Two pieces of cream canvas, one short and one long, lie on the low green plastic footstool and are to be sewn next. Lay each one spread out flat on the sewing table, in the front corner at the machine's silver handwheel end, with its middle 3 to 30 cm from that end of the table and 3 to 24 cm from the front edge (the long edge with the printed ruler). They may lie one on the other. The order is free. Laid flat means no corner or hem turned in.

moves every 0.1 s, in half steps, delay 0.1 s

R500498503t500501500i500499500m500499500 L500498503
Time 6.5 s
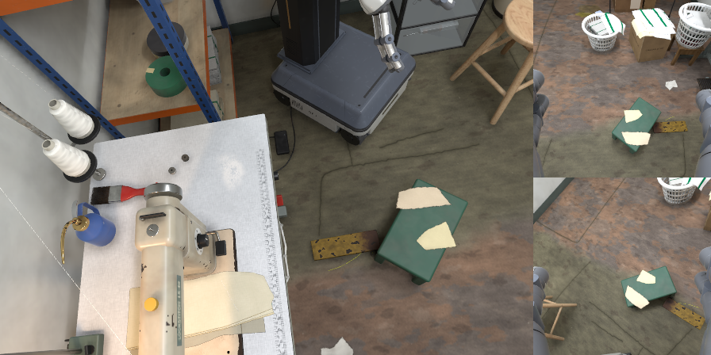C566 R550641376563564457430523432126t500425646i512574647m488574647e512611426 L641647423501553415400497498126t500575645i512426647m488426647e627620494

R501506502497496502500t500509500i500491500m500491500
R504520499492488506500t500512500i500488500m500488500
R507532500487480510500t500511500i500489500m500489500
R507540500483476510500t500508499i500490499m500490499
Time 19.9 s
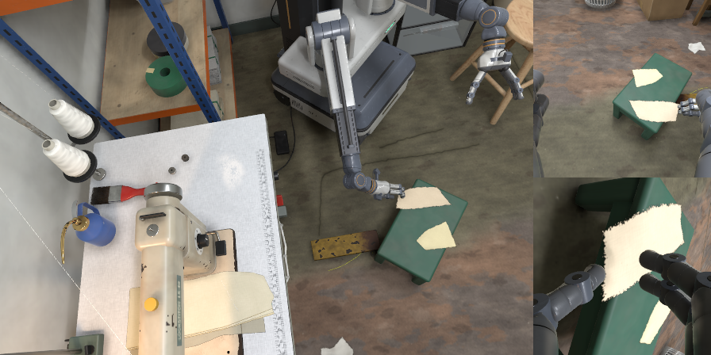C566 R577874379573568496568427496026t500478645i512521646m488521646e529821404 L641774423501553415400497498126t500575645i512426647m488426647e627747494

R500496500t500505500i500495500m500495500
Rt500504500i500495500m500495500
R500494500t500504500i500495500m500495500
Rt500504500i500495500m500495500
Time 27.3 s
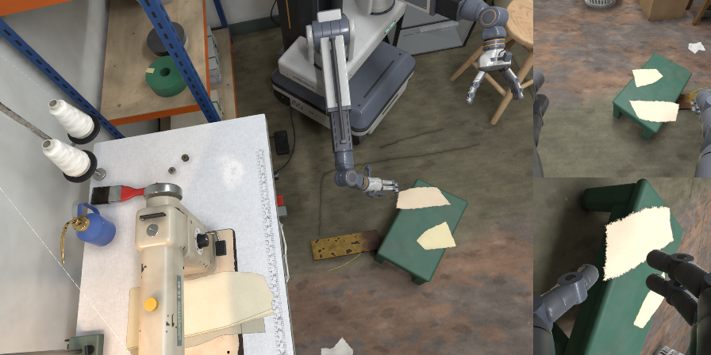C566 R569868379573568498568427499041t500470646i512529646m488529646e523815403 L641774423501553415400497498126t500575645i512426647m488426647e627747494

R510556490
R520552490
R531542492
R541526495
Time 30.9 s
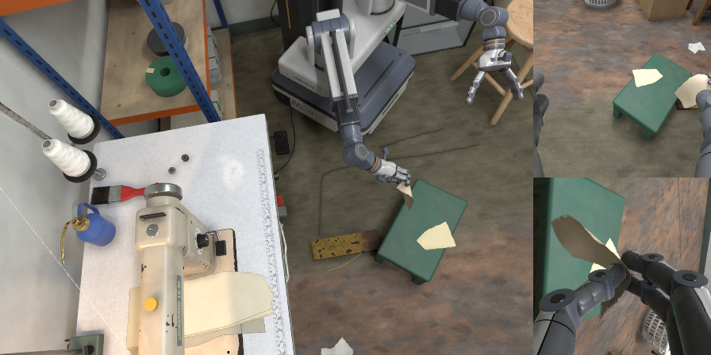C566 R575823375574565480563424484000t500495647i512507648m488507648e527780412 L641774423501553415400497498126t500575645i512426647m488426647e627747494

hold
R500496500
hold
hold
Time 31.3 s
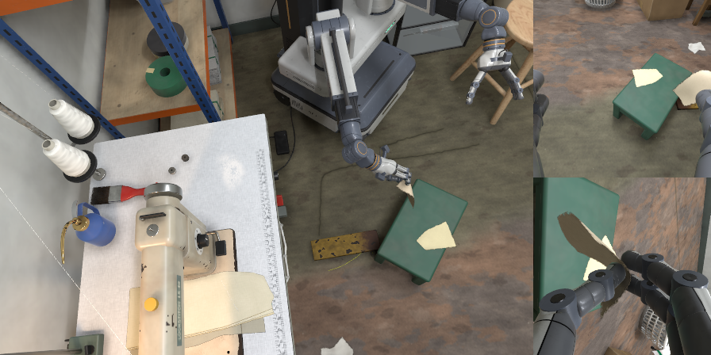C566 R575821375574564480562424483000t500495647i512507648m488507648e527779412 L641774423501553415400497498126t500575645i512426647m488426647e627747494

hold
hold
hold
R493472490499506498500
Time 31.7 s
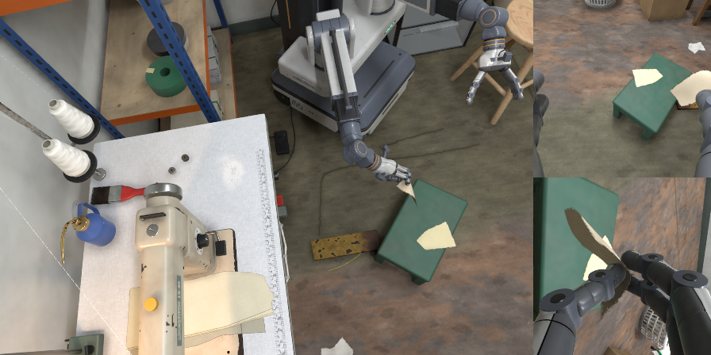C566 R575821375574564480562423483000t500495647i512507648m488507648e527779412 L641774423501553415400497498126t500575645i512426647m488426647e627747494

R485444479499514496500
R480426473499520496500
R476418468498522497500
R471410464498524497500
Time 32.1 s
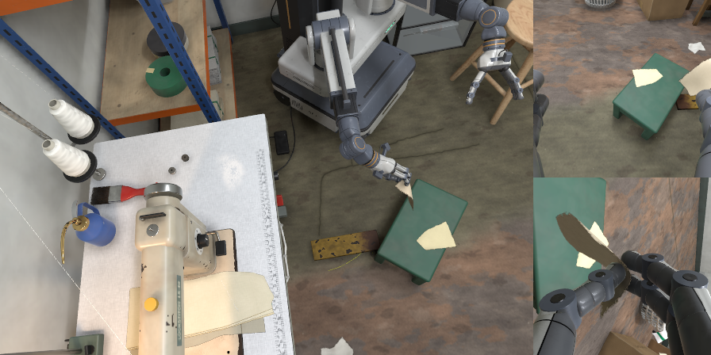C566 R571807369572562470558422476000t500495647i512507648m488507648e525769412 L641774423501553415400497498126t500575645i512426647m488426647e627747494

R468406464498526497500
R468404464496526495500
R465402463496526495500
R461402464496526495500
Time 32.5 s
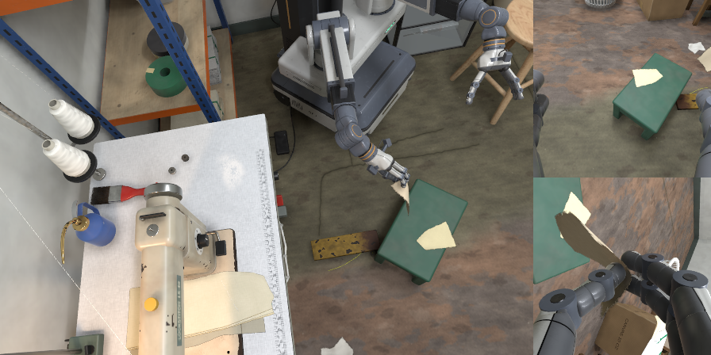C566 R564787360567560456550420467000t500495647i512507648m488507648e521754412 L641774423501553415400497498126t500575645i512426647m488426647e627747494

R459404465496526495500
R458404467496526495500
R456404468496526495500
R455404469495526496500
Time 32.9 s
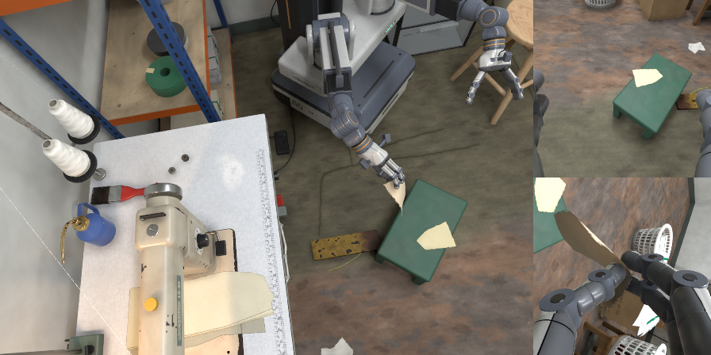C566 R554766352559557442540418460000t500495647i512507648m488506648e518739411 L641774423501553415400497498126t500575645i512426647m488426647e627747494

R453406470495526496500
R451406471495526496500
R451406474496524498500
R449406475496524498500
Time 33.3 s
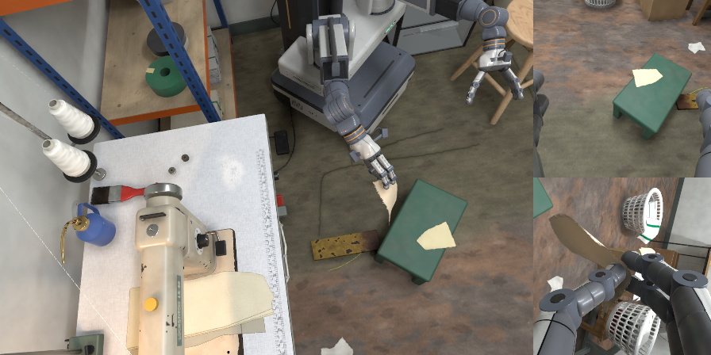C566 R543746345548554431531416456000t500495647i512507648m488506647e514724410 L641774423501553415400497498126t500575645i512426647m488426647e627747494

R448406476495526496500
R446406478493526498500
R445406479494524499500
R444408482496524498500
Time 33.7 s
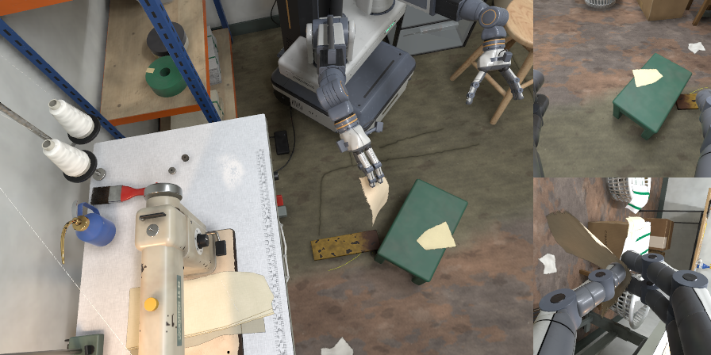C566 R531726340535551421521414454000t500495647i512507648m488506647e511708409 L641774423501553415400497498126t500575645i512426647m488426647e627747494

R441410484496526498500
R438412486494526499500
R433414490494524499500
R428418494494522499500
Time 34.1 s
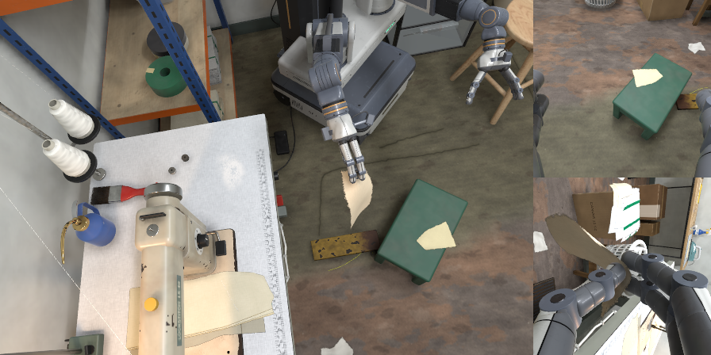C566 R518707336521548415511412453000t500495647i512507648m488506647e507693408 L641774423501553415400497498126t500575645i512426647m488426647e627747494

R422422496494522499500
R417428499496522501500
R411434504496522501500
R406444507496520501500
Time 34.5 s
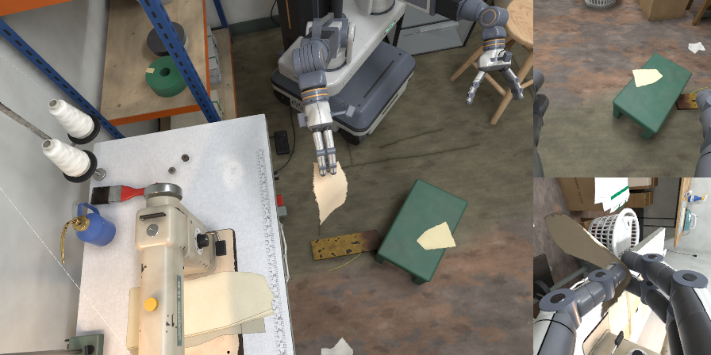C566 R499692336507545411504411455000t500495647i512507648m488506647e498680409 L641774423501553415400497498126t500575645i512426647m488426647e627747494

R403454510497516500500
R400464512497514500500
R398474516498514501500
R394484519498512501500
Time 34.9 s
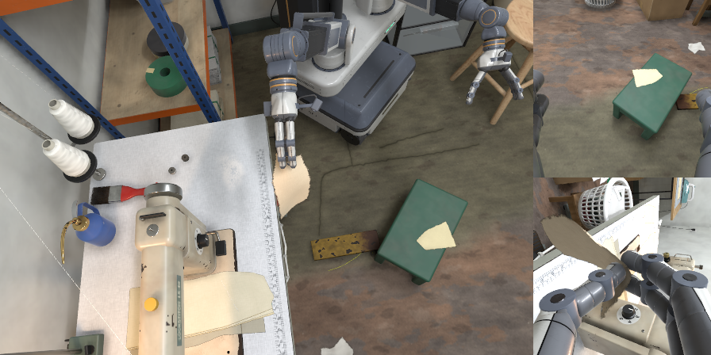C566 R477684338497544410499410456000t500495647i512507648m488506647e484674410 L641774423501553415400497498126t500575645i512426647m488426647e627747494

R394492519500508500500
R393496520500508500500
R395498520500508500500
R406500525500508500500
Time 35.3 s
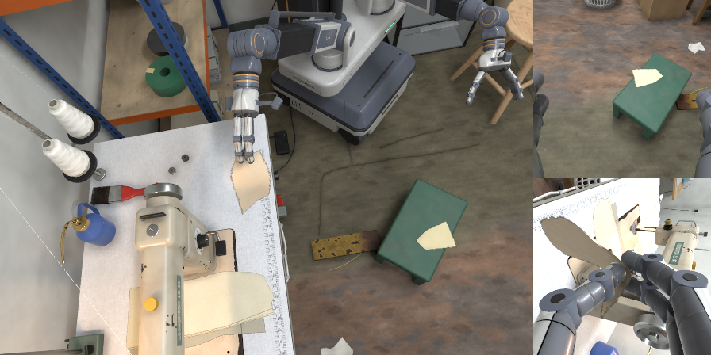C566 R454684342492544411496410456000t500495647i512507648m488506647e467673413 L641774423501553415400497498126t500575645i512426647m488426647e627747494

R421504528501506502500
R444510539504506499500
R466516548507504500500
R484518552507502500500
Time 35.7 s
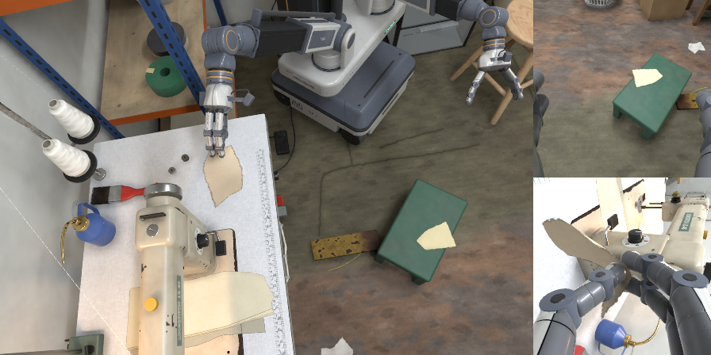C566 R440687350489547412494412453000t500495647i512507648m488506647e458674419 L641774423501553415400497498126t500575645i512426647m488426647e627747494

R498520551509500498500
R506524555512500499500
R508530558513500498500
R508538564513500498500
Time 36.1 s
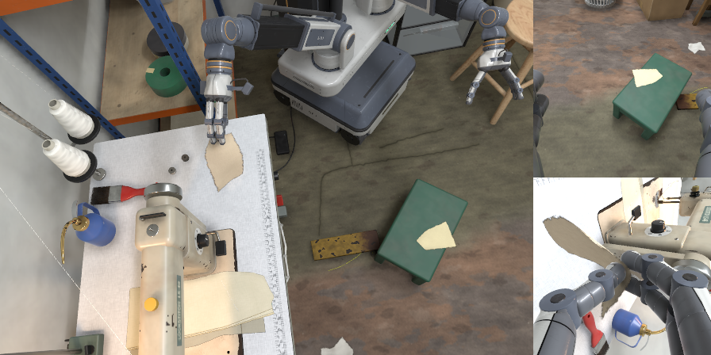C566 R441693361489553416493416447000t500495647i512507648m488506647e458677428 L641774423501553415400497498126t500575645i512426647m488426647e627747494

R508542561514500499500
R508540551514500499500
R505538541513500498500
R503548535513500498500
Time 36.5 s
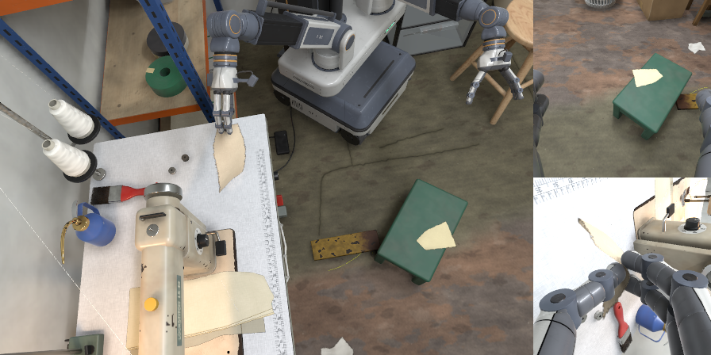C566 R442702373490561422492421439000t500495647i512507648m488506647e460682435 L641774423501553415400497498126t500575645i512426647m488426647e627747494

R504562532513500498500
R505568526513500498500
R503566518513500498500
R501556512513500498500
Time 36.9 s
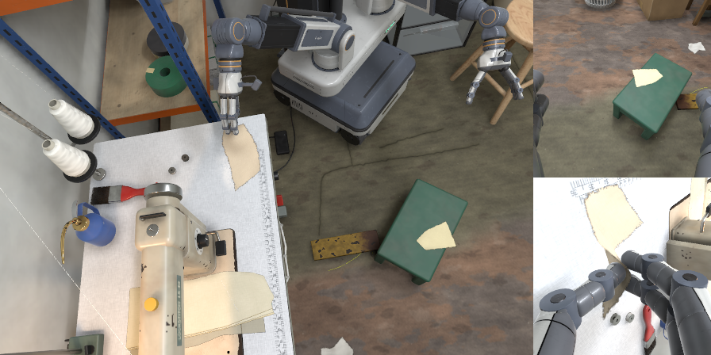C566 R443717378491569428491427432000t500495647i512507648m488506647e461691437 L641774423501553415400497498126t500575645i512426647m488426647e627747494

R500546507510500500500
R501534504507500500500t500508495i500493496m500495497
R501522502504500499500t500496498i500502498m500504499
R501510502t500488499i500509499m500510499
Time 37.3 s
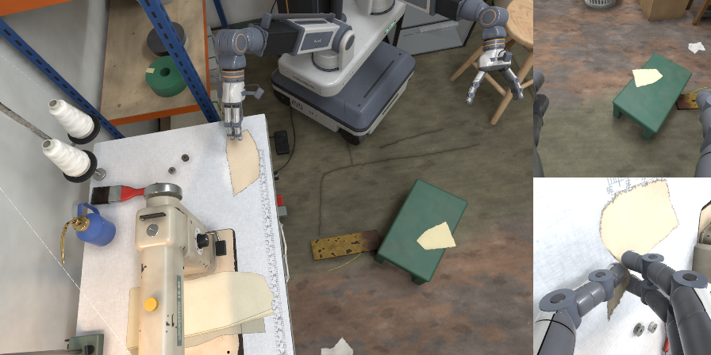C566 R443725379491573432491431428000t500494646i512507647m488507647e461696436 L641774423501553415400497498126t500575645i512426647m488426647e627747494

Rt500487500i500510500m500511500
hold
Rt500496500i500504500m500504500
hold
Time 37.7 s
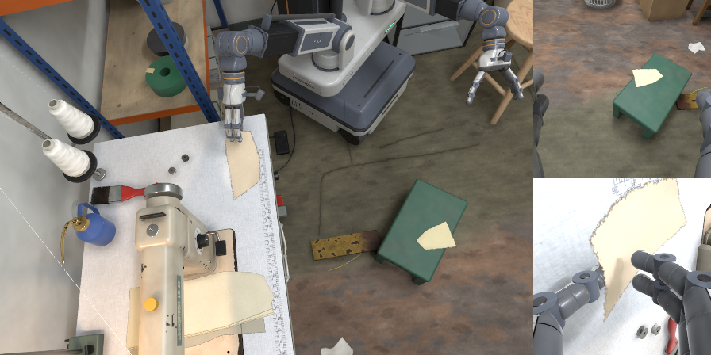C566 R443726379491573432491431428018t500482646i512517647m488517647e461697436 L641774423501553415400497498126t500575645i512426647m488426647e627747494

hold
R501498514
R505496534
R509492548
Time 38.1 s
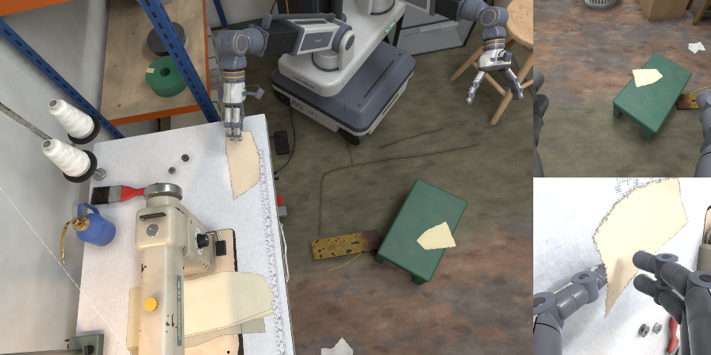C566 R443726383491573432491431428018t500482645i512517647m488517646e461697439 L641774423501553415400497498126t500575645i512426647m488426647e627747494

R513490555
R526488545
R540484530497500500500
R552480514496500501500
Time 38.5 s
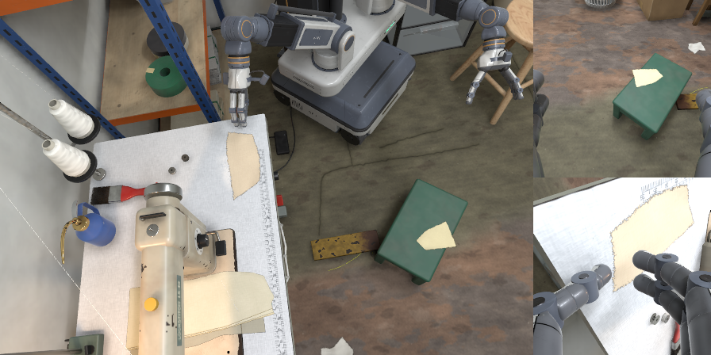C566 R449724392491572431491431429018t500482645i512517647m488517646e466696448 L641774423501553415400497498126t500575645i512426647m488426647e627747494

R562480499496498501500
R570482483496494501500
R576488468497490500500
R585494460497486500500
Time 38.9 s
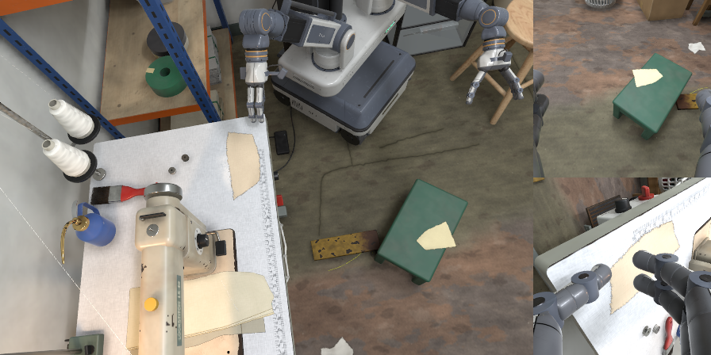C566 R464720388493570429494429430018t500482645i512517647m488517646e478695447 L641774423501553415400497498126t500575645i512426647m488426647e627747494

R594500455497482500500t500499500i500501500m500501500
R596506451499480498500t500490500i500509500m500509500
R594508448500480500500t500488500i500512500m500511500
R591512448500480500500m500510500
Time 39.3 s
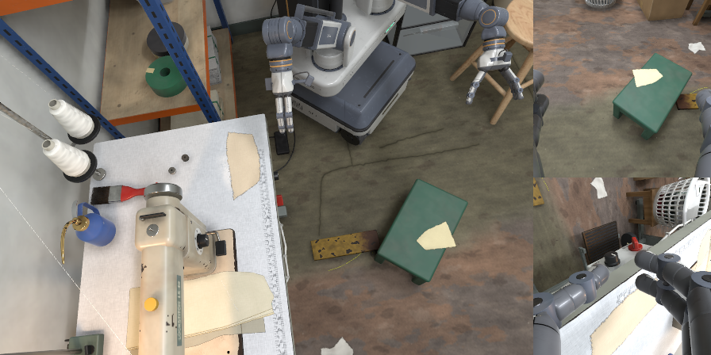C566 R484722378503570428503428430031t500475646i512523647m488523646e489696438 L641774423501553415400497498126t500575645i512426647m488426647e627747494

R589520449499480498500
R589532452499480498500
R587542456500480500500
R583552461500482500500
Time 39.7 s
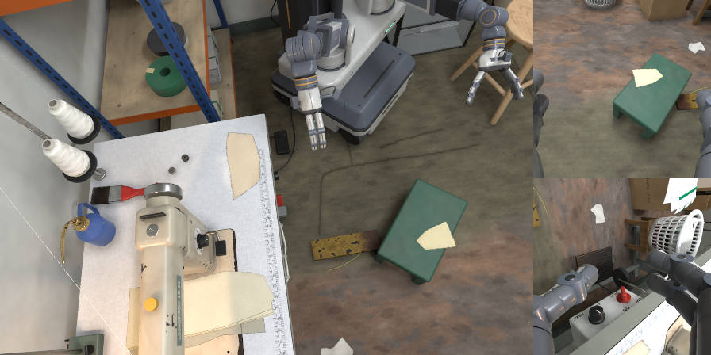C566 R504729367513570430514428431042t500470645i512529647m488529647e500702429 L641774423501553415400497498126t500575645i512426647m488426647e627747494

R579560466499482498500
R576568471499482498500
R571574475500484500500
R568578477500486500500
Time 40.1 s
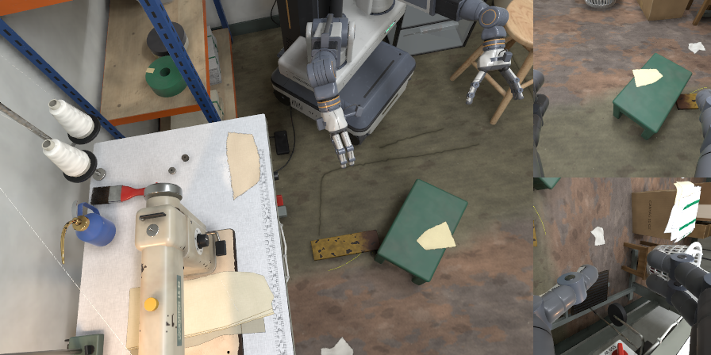C566 R521744360522570432522428434042t500470645i512529647m488529647e510715423 L641774423501553415400497498126t500575645i512426647m488426647e627747494

R567578480500486500500
R567580480500486500500
R567580480500486500500
R566580481499486498500
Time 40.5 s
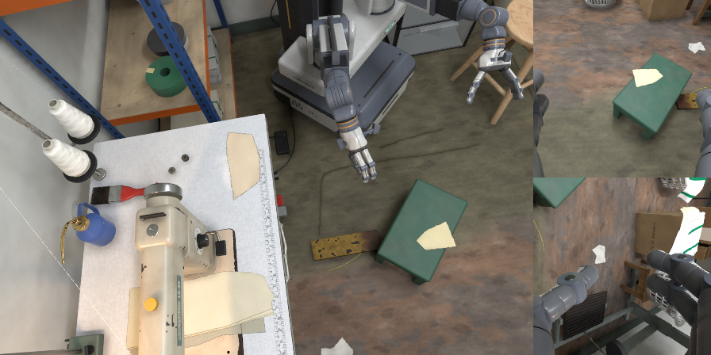C566 R536762355528570435529429436042t500470645i512529647m488529647e518729418 L641774423501553415400497498126t500575645i512426647m488426647e627747494

R566580481499486498500
R566580481500486500500
R567578480500486500500
R567578480500486500500
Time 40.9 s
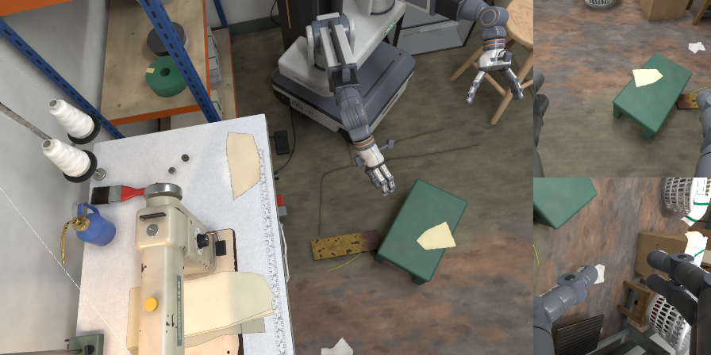C566 R551780351535570438535428440042t500470645i512529647m488529647e527744413 L641774423501553415400497498126t500575645i512426647m488426647e627747494

R565580480500486500500
R565580480502486499500
R567580480502486499500
R566580481500486500500
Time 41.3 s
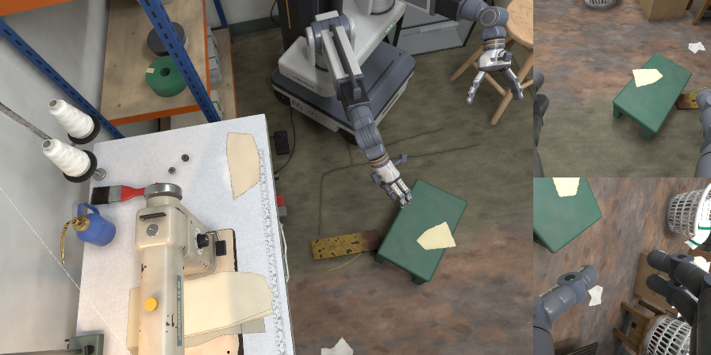C566 R565799346542570442541429443042t500470645i512529647m488529647e535758406 L641774423501553415400497498126t500575645i512426647m488426647e627747494

R566580481500486500500
R567580480500486500500
R567580480500486500500
R566580481500486500500
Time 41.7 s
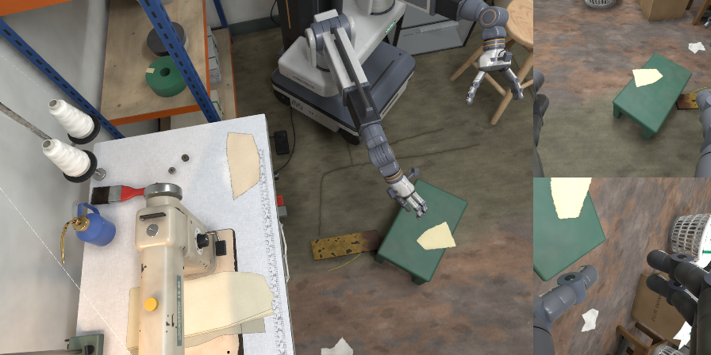C566 R580817342547571447547429447042t500470645i512529647m488529647e545773399 L641774423501553415400497498126t500575645i512426647m488426647e627747494

R565578480500486500500
R567578480500486500500
R567580480500486500500
R567580480500486500500
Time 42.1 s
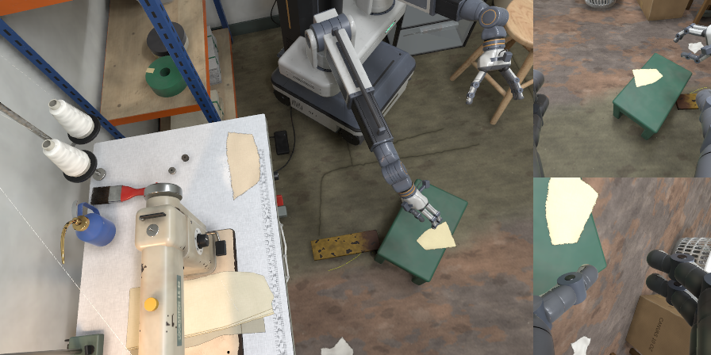C566 R595835338552571453552429453042t500470645i512529647m488529647e555788390 L641774423501553415400497498126t500575645i512426647m488426647e627747494

R565580480500486500500
R559582482500488500500
R551586485499490498500
R537582490499492498500
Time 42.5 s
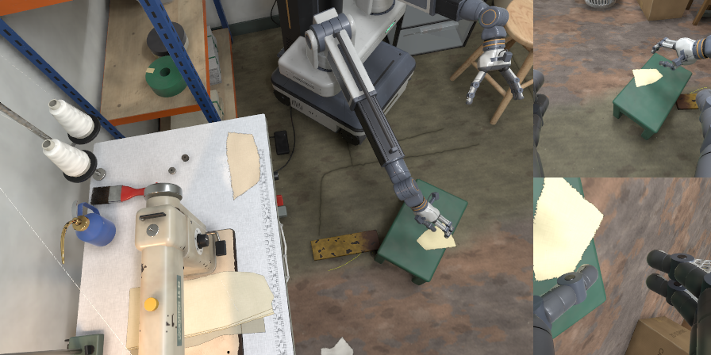C566 R608854334557571458557429457042t500470645i512529647m488529647e565804382 L641774423501553415400497498126t500575645i512426647m488426647e627747494

R522576493500494500500
R510562497
R503546500
R500526500
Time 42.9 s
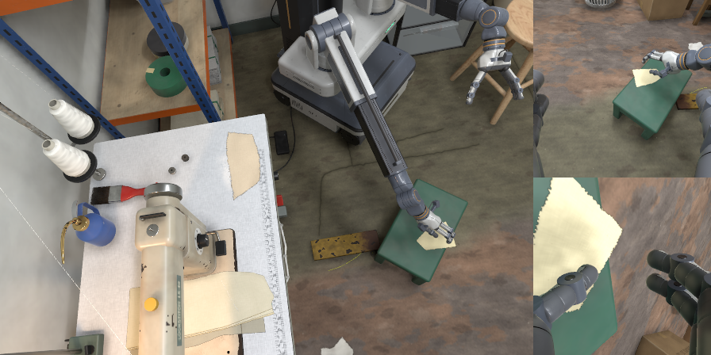C566 R611868333558571459558429459042t500470645i512529647m488529647e567816379 L641774423501553415400497498126t500575645i512426647m488426647e627747494

R500510500
hold
hold
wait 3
R499494498
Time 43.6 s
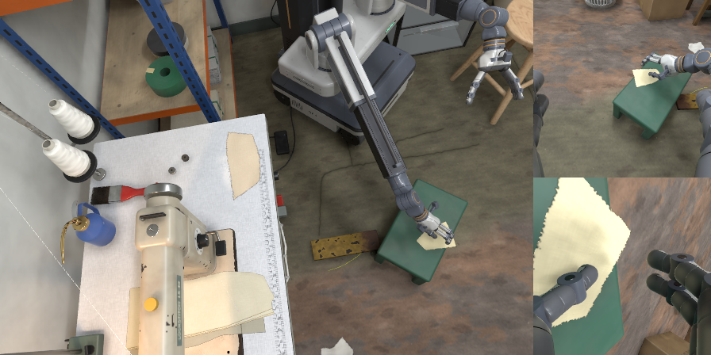C566 R611870333558571459558429459042t500470645i512529647m488529647e567818379 L641774423501553415400497498126t500575645i512426647m488426647e627747494

hold
hold
hold
R501500502
R501504502
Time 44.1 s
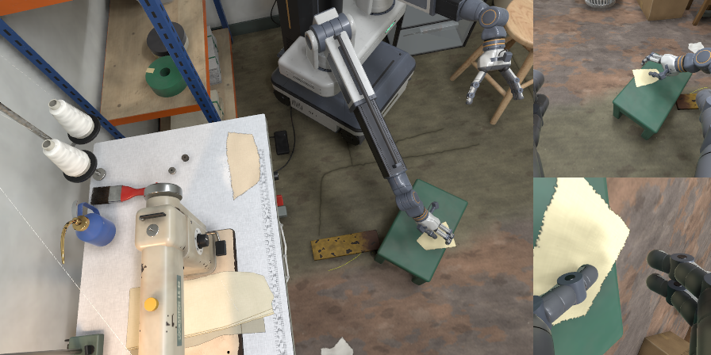C566 R611870332558571459558429459042t500470645i512529647m488529647e567818379 L641774423501553415400497498126t500575645i512426647m488426647e627747494

R500508500
R500508500
R498508501
R498508501
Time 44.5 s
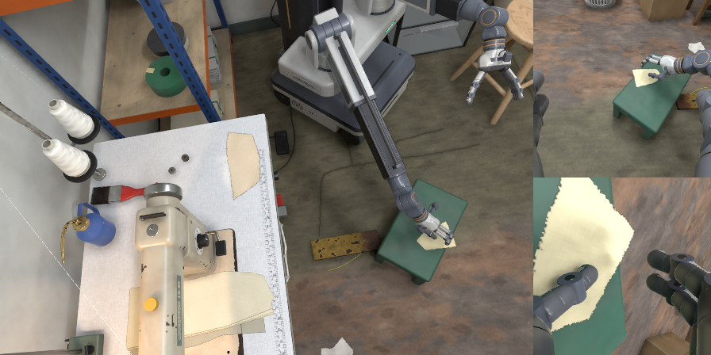C566 R611872332558571459558429459042t500470645i512529647m488529647e567820379 L641774423501553415400497498126t500575645i512426647m488426647e627747494

R500508500
R500508500
R501508502
R500496500
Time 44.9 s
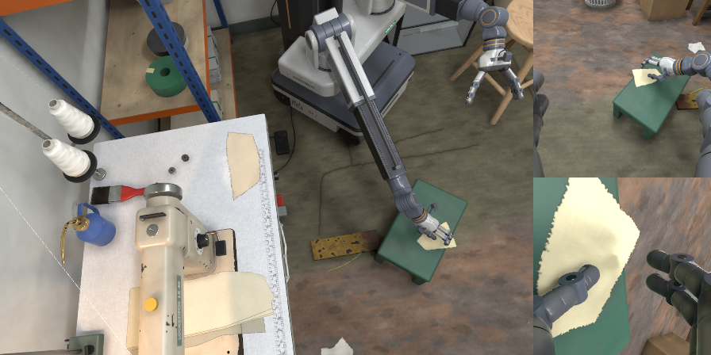C566 R611874332558571459558429459039t500473645i512529647m488529647e567822379 L641774423501553415400497498126t500575645i512426647m488426647e627747494

Rt500496501
Rt500496501
hold
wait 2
R484498512
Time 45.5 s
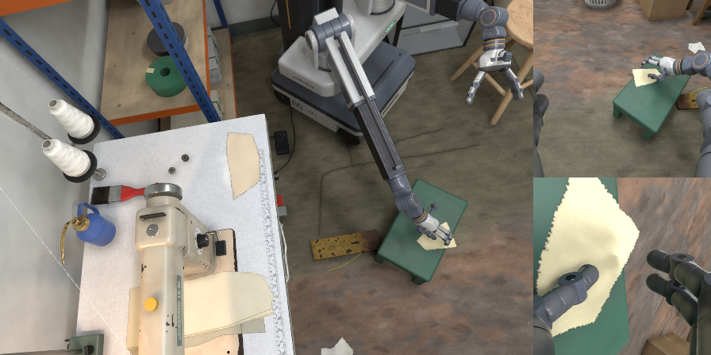C566 R611874332558571459558429459041t500471645i512529647m488529647e567821379 L641774423501553415400497498126t500575645i512426647m488426647e627747494

R469498523
R457498529
R451498531t500497501
R445498536
